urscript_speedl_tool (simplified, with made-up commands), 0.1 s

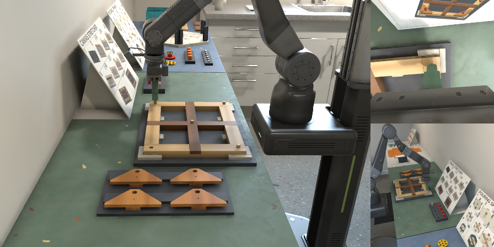R -95 487 1275, 0 100 0, -3 0 100, 0. Base. Camera 1396, 1 42 91, 100 -2 0

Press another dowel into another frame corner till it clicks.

speedl(in_tool([0.004, -0.003, 0.023, 0.00, 0.00, 0.00]), a=5)
rq_move(255)
set_base([0.000, 0.000, 0.00])
